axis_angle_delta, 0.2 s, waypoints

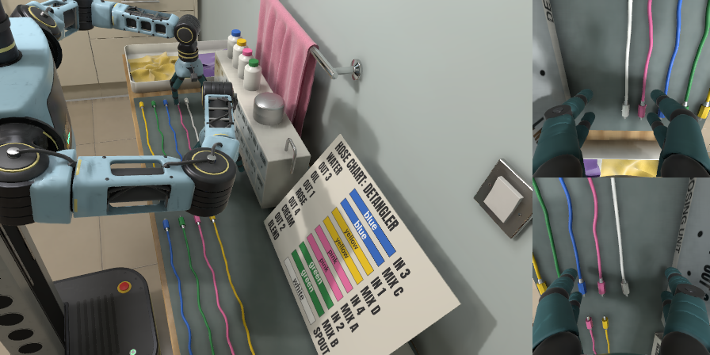R 441 41 847, 0 0 -100, 100 -3 0, 112, tips 18 -66 131, 19 66 131, -19 66 131, -19 -66 131. L 450 395 840, 1 1 -100, -100 3 -1, 77, tips 19 47 135, 19 -46 135, -19 -47 135, -19 46 135. Base. Camera 224 -723 1590, 31 65 -69, 93 -34 10

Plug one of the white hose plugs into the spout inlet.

right position: -0.1 0.0 -0.1; rotation: 0.12 -0.09 0.99 0.5; thumb: 0.0 0.0 -0.1; index: 0.0 0.1 0.0; middle: 0.0 0.0 0.0; ring: 0.0 0.0 0.0
left position: -0.1 0.0 -0.1; rotation: -0.59 0.80 0.10 0.8; gripper: 11.2; thumb: 0.0 1.9 -0.3; index: 0.0 -2.0 -0.4; middle: 0.0 -1.9 -0.4; ring: 0.0 2.0 -0.4
base: 0.1 0.0 0.0
